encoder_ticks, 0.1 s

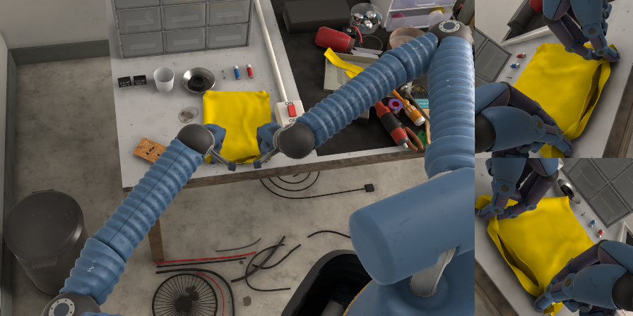R joints 86 71 -95 143 38 -94 107, 507 -325 13, 0 1 -100, 84 -55 -1, 0, tips 16 41 143, 15 57 141, 6 35 76, -9 33 62. L joints 86 14 -89 101 69 -54 14, 618 -237 13, 0 0 -100, -25 97 0, 0, tips 15 -41 143, 14 -56 141, 7 -36 78, -9 -33 63. Torso joints 234. Camera 142 472 1370, 27 -47 -84, -82 -57 5
3022,2852,968,3670,2485,978,3269,0,16,41,143,15,57,141,6,35,76,-9,33,62,3023,2211,1038,3200,2832,1430,2208,0,15,-41,143,14,-56,141,7,-36,78,-9,-33,63,234

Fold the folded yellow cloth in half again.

3021,2852,967,3670,2485,979,3269,0,19,79,132,20,23,124,6,35,73,-9,34,59,3023,2211,1037,3199,2831,1429,2208,0,19,-79,132,20,-24,124,7,-36,75,-9,-34,61,234
